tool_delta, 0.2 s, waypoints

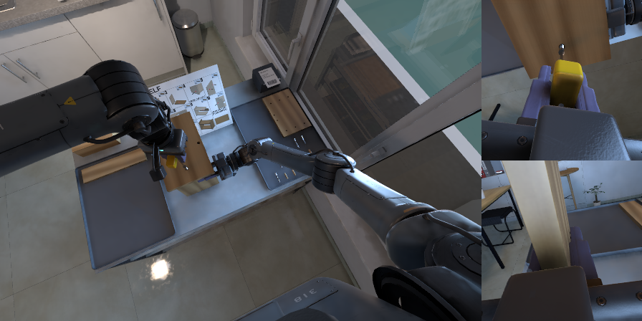R -160 768 204, -92 -1 -40, -40 1 92, 20. L -178 535 197, 0 100 0, 100 0 -6, 26. Base. Camera 964, 0 94 33, 100 0 0

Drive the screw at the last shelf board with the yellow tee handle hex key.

R500501500500500500480 L500501506500500580474 B500500500
